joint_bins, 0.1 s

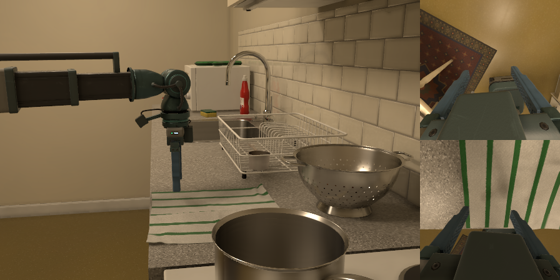R joints 77 96 96 0 -90 19, 182 -748 51, 0 0 -100, -99 11 0, 80. L joints 0 203 139 0 -90 0, 793 169 51, 0 0 -100, 0 -100 0, 80. Torso joints 711. Camera -756 -702 361, 97 -13 -22, -14 -99 -1

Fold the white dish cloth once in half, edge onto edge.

130 134 134 133 128 150 126 128 128 128 128 128 128 255 128
